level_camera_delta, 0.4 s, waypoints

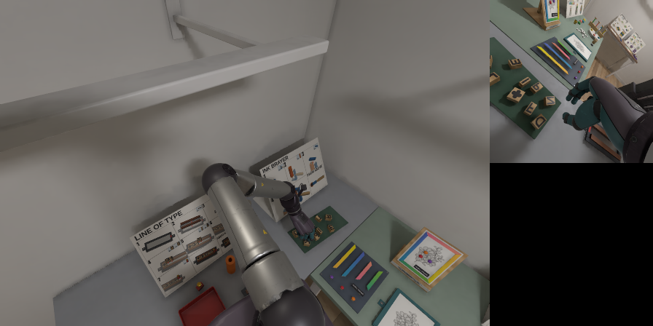R 253 874 475, 0 100 -1, 71 -1 -71, 25, tips 15 27 124, 23 67 125, 6 67 125, -10 40 66, -21 39 60. Base. Camera 979, 0 69 73, 100 0 0

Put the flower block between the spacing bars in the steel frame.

R564527571501492501501t500500500i500500500m500501500r500500499l501500499 B500500500
